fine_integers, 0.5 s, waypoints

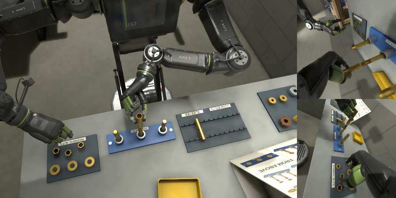R 416 -376 123, 0 0 -100, 50 87 0, 34, tips 15 13 124, 15 80 126, 6 43 74, -10 40 66, -21 39 60. L 452 -98 192, 94 8 -34, -9 100 0, 5, tips 16 -33 125, 16 -62 125, 7 -45 62, -10 -43 56, -22 -42 51. Base. Camera 693 -129 786, -46 12 -88, 23 97 1
41622,-37650,12290,-8131,-30318,-32,3369,1475,1302,12412,1498,7995,12560,612,4346,7434,-988,4002,6603,-2137,3918,5964,45211,-9813,19176,-834,19155,592,527,1555,-3311,12455,1595,-6164,12545,692,-4513,6222,-1047,-4258,5609,-2228,-4214,5074,0,0,0

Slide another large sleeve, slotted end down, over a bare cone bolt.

41619,-37634,12295,-8132,-30318,-21,3359,1479,1290,12412,1493,8068,12481,613,4348,7445,-973,4012,6571,-2117,3918,5968,45194,-9716,18068,-833,19160,584,0,1684,-4493,12124,1734,-5110,12130,691,-4519,6221,-1066,-4279,5609,-2177,-4177,5057,4,1,0
